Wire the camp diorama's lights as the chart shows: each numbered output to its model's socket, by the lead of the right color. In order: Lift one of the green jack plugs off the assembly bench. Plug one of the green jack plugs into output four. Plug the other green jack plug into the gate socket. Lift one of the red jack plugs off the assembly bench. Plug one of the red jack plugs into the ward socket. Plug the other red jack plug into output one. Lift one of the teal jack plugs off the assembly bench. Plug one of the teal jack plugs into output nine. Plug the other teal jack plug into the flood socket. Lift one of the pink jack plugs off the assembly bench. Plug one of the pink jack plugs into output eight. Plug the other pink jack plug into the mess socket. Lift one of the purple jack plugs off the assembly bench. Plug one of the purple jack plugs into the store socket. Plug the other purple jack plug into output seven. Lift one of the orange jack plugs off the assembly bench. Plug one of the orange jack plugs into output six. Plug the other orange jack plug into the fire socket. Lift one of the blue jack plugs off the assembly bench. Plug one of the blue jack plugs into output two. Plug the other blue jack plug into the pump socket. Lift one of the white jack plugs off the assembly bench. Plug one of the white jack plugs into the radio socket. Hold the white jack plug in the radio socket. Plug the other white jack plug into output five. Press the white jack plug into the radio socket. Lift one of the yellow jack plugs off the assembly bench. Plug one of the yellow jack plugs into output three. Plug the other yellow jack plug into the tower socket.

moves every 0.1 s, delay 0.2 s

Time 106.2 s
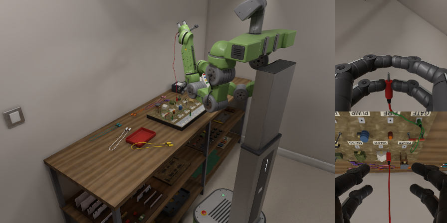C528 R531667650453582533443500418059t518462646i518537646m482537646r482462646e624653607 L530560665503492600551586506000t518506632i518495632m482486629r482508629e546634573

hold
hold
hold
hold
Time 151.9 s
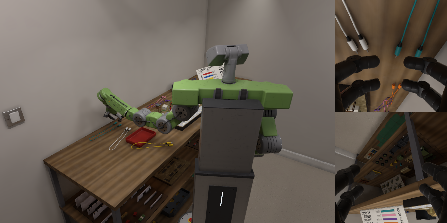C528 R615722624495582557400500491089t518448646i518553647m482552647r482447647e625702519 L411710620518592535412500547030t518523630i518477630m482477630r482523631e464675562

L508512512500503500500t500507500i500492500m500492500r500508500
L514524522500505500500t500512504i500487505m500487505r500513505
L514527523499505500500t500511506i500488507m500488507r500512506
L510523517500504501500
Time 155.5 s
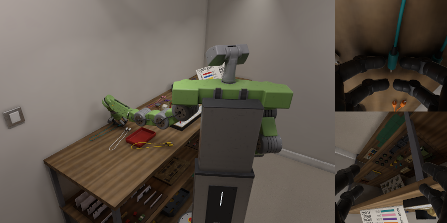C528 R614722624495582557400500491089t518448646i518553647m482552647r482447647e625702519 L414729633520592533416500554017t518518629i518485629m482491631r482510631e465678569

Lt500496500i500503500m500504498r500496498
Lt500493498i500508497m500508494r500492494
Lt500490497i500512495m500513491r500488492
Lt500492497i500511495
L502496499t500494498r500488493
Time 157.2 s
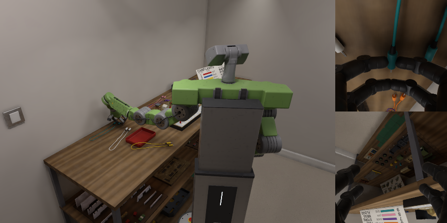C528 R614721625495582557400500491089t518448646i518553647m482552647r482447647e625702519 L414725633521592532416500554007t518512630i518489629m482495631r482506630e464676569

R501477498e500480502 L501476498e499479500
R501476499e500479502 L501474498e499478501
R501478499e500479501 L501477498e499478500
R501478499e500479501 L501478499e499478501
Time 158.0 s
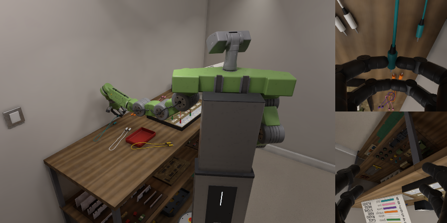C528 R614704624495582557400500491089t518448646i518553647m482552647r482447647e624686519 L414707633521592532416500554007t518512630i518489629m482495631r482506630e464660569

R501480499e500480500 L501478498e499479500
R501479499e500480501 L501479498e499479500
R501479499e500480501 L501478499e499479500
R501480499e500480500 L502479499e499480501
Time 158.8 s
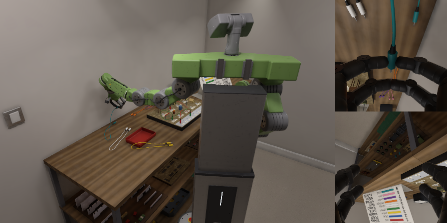C528 R614687625495582557400500491089t518448646i518553647m482552647r482447647e624668519 L414690633521592532416500554007t518512630i518489629m482495631r482506630e464642569

R501480499e500480500 L501479499e499479500
R501482499e500481500 L501481499e499480501
R501485499e500483499 L502484499e500482500
R501491499e500487499 L502490498e500487500
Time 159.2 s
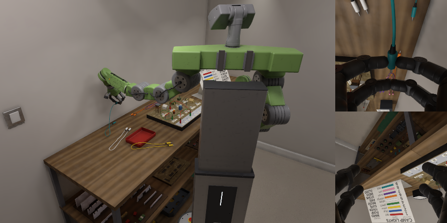C528 R614678625495582557400500491089t518448646i518553647m482552647r482447647e624659519 L414681633521592533416500554007t518512630i518489629m482495631r482506630e464633569

R501496499
hold
hold
hold
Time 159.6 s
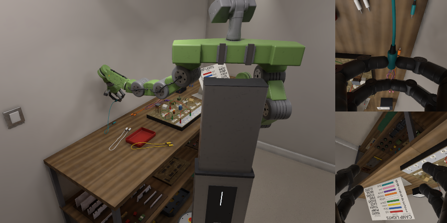C528 R614674625495582557400500491089t518448646i518553647m482552647r482447647e625654519 L414677633521592532416500554007t518512630i518489629m482495631r482506630e464628569

hold
hold
R484497505500499500500t500505500i500497500m500498500r500503500 L501493499
R466494513500498500500t500511500i500491500m500492500r500509500 L501488499
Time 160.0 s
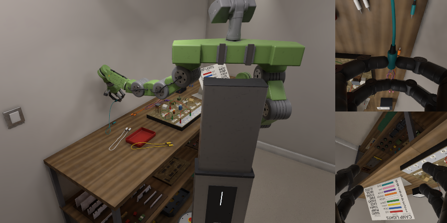C528 R614674625495582557400500491089t518448646i518553647m482552647r482447647e625654519 L414677633521592532416500554007t518512630i518489629m482495631r482506630e464628569

R459491515500498500500t500513500i500488500m500489500r500512500 L500481499
R459489514t500508500i500488500m500489500r500512500 L501475501
R460487512500498501500t500504500i500495500m500496500r500505500 L505464507502502500500
R463487510t500502500i500495500m500495500r500504500 L510457514505503500500
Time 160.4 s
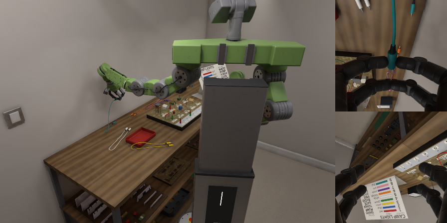C528 R605672628494582557401500490077t518455646i518548647m482548647r482452647e623653526 L414674633521592532416500554007t518512630i518489629m482495631r482506630e464626569

R478491505501499501500t500498500i500493499m500492499r500507499 L516457523508505500500t500496498i500505499m500508496r500492497
Rt500502500i500488499m500487499r500512499 L521461529510506500500t500495498i500506498m500510495r500491496
Rt500501500i500499500m500499500r500501500 L523463531511506500500t500497498i500504499m500508496r500493497
Ri500503500 L525464532510506501500t500497498i500505498
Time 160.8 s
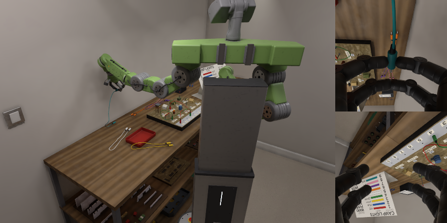C528 R588667634493582557401500488061t518461647i518538647m482539647r482461646e618650534 L417657640522590538418496557007t518512630i518489629m482495631r482506630e464619572

R501499499 L525463532510506501500
Ri500503500 L527463531510506501500r500492496
L527463528509505502500t500496498i500506497m500509495
Rr500499500 L528463526509504502500t500497499
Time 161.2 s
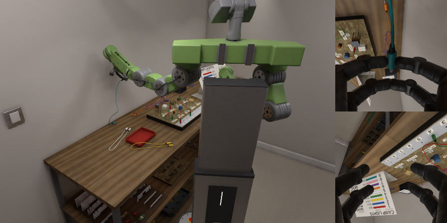C528 R588667634493582557401500488059t518462647i518537646m482537647r482463646e618650534 L427641655524584549424486563007t518511629i518489630m482495631r482506631e467614577

L531463524509504502500
L533463523508504502500
L534464522508504503500
L535465521508504503500
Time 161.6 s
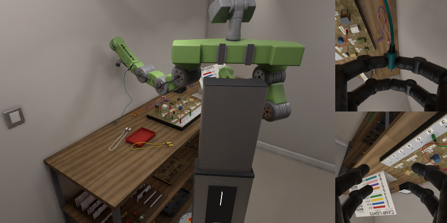C528 R588667634493582557401500487060t518462647i518538646m482538647r482462646e618650534 L439626667525578557429475565007t518511630i518489630m482495631r482506631e472611582

L536464520508504502500
L537464518507504502500
L538464516507503502500
Re499499501 L539465514507503501500e514496512
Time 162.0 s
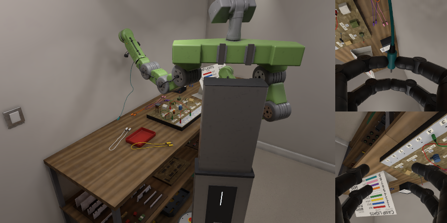C528 R588667634493582557401500488060t518462647i518538646m482538647r482462646e618650534 L454610678526572564434465566007t518511630i518489630m482495631r482506631e478607587

L541466512508503501500
L542466511508503501500
L543466509507502501500
L544466507507502501500
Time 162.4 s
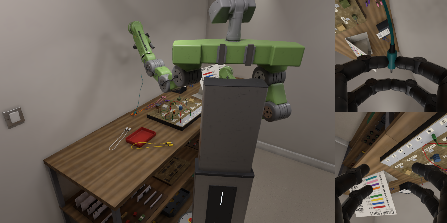C528 R588667634493582557401500488060t518462647i518538646m482538647r482462646e618650534 L470596685527566570438456565007t518511630i518489630m482495631r482506631e484605592

L545468505507503500500
L545469504507503500500
L546471502507502499500
L547471500508502499500
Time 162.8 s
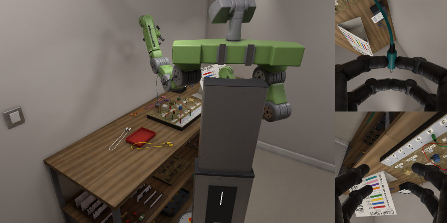C528 R588667634493582557401500488060t518462647i518538646m482538647r482462646e618650534 L489581689529559576441449562007t518511630i518489630m482495631r482506631e493602595

L547473498507502498500
L547474495507502498500
L548475493507502497500
L549476491506502497500
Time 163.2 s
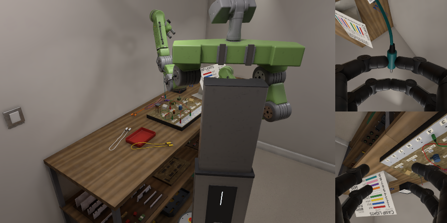C528 R588667634493582557401500488060t518462647i518538646m482538647r482462646e618650534 L508569690532550581441444558007t518511630i518489630m482495631r482506631e502601598

L549478489506502496500
L549479487506502495500
L550480485505502495500
L550482483505502495500
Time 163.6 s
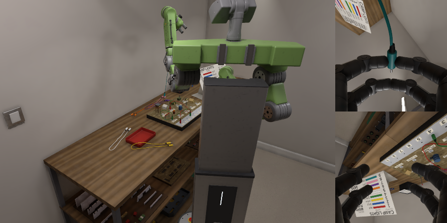C528 R588667634493582557401500488060t518462647i518538646m482538647r482462646e618650534 L529559688536540584440441554006t518511630i518489630m482495631r482506631e513602599

L550485480504502493500
L549488478504503492500
L549491476503503492500
L548494474502503492500
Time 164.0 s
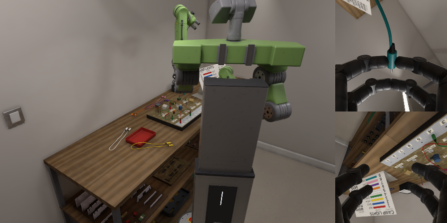C528 R588667634493582557401500488060t518462647i518538646m482538647r482462646e618650534 L550552681541531586436443552006t518511630i518489630m482495631r482506631e525603598

L547498473501503491500
L547502472500503490500
L546505471499503490500
L544508470497503491500
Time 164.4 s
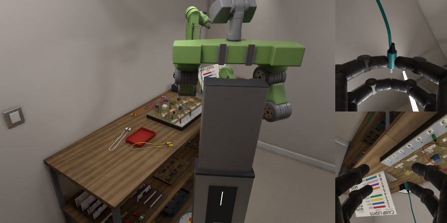C528 R588667634492582557401500488060t518462647i518538646m482538647r482462646e618650534 L571549671548522585431449552006t518511630i518489630m482495631r482506631e537608595

L542513470496503491500
L539516471496503492500
L524511481497502495500
hold
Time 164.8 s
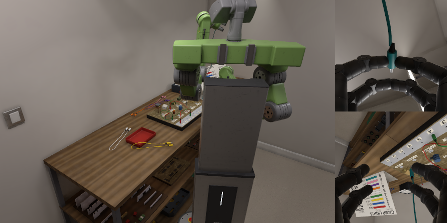C528 R588667634492582557401500488060t518462647i518538646m482538647r482462646e618650534 L591553659554518582427462556006t518511630i518489630m482495631r482506631e549616588

Li500506496
hold
hold
L500499498
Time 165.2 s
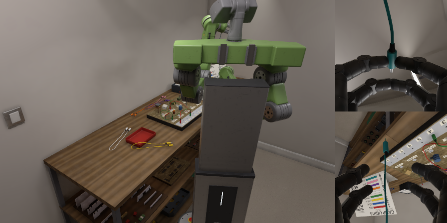C528 R588667634492582557401499487060t518462647i518538646m482538647r482462646e618650534 L597556654556517581426466558006t518511630i518489630m482495631r482506631e553619585

hold
B501498502
B503494510
B507488521
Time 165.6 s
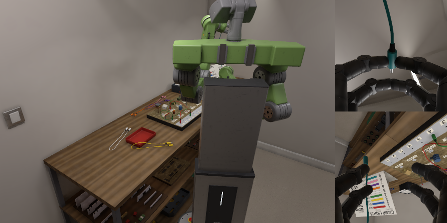C528 R588667634492582557401500487060t518462647i518538646m482538647r482462646e618650534 L597556654556517581426466559006t518512630i518489630m482495631r482506631e553619585

B512481532
B516474542
B520469551
R504500500500500500500 B523464559
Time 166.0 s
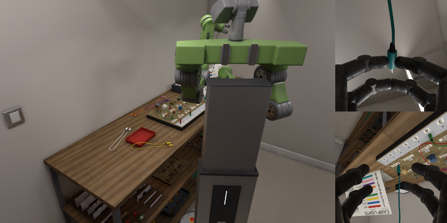C528 R585667636489582557402500482060t518462647i518538646m482538647r482462646e621650539 L592555657552517584423466554006t518512630i518489630m482495631r482506631e553619586

B526460567
B527457572
B529455576
B531453579
